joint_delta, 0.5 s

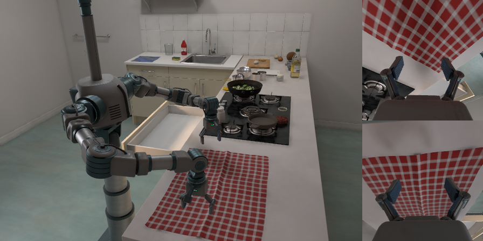R joints 87 44 -98 83 -91 79 -51, 553 -278 1010, 0 0 -100, -100 0 0, 96. L joints 50 47 -50 106 -113 103 -7, 464 263 1006, 0 -1 -100, -80 -60 0, 85. Torso joints 480. Base. Camera 823 -1125 1792, -32 85 -42, 94 34 -4

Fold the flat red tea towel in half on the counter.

L559464465401501485252508 B500500500
